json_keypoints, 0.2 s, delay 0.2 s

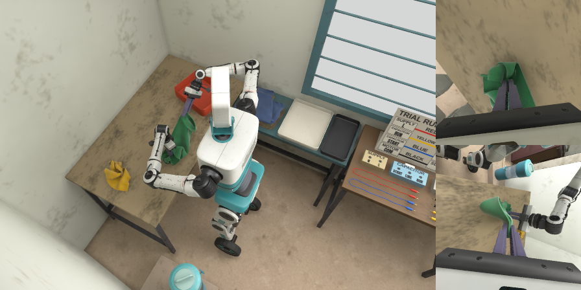R 427 -200 1018, 9 76 -64, 14 63 77, 9. L 452 -11 839, 0 0 -100, 92 -38 0, 4. Base. Camera -322 742 2596, 26 -45 -85, -90 -43 -4
{"right": {"points": [416.9, -291.4, 1094.9, 425.2, -208.8, 1007.1, 429.2, -190.6, 1029.5]}, "left": {"points": [451.7, -10.5, 958.7, 462.8, -15.2, 838.7, 440.5, -6.0, 838.7]}, "base": [0.0, 0.0, 0.000]}

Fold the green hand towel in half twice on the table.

{"right": {"points": [419.5, -288.5, 1095.6, 427.4, -206.7, 1006.9, 431.5, -188.4, 1028.8]}, "left": {"points": [454.7, 15.4, 1006.5, 468.1, 3.2, 887.2, 443.6, 13.3, 886.3]}, "base": [-0.2, 0.0, 0.000]}
